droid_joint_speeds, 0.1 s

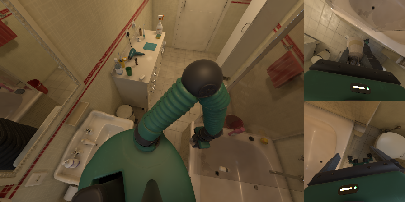R joints 83 50 -10 135 -29 -17 25, 47 -511 1014, 1 -18 -98, -100 -8 0, 110. L joints 13 24 28 138 -30 21 29, 354 133 1144, 3 -1 -100, -21 -98 1, 35. Torso joints 907. Base. Head 75 58. Camera 50 70 1879, 14 50 -85, 97 -26 0

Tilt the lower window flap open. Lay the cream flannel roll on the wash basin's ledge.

[0.01, 0.00, 0.00, 0.01, -0.01, -0.01, 0.00, 0.00, 0.01, -0.01, 0.00, 0.02, 0.00, -0.01, 0.00, 0.70, 0.000, -0.005, 0.027, 0.10, 0.00, 0.00]
